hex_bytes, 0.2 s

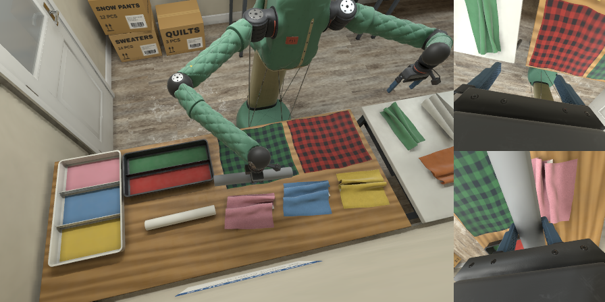R 127 1022 358, 0 100 0, 12 0 -99, 48. L 856 899 770, 0 100 0, -98 0 -20, 110. Base. Camera 1272, 1 90 43, 100 -1 0

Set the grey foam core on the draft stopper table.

9C16D18597F97F47E19827FC7FE7FE800800800000800800800
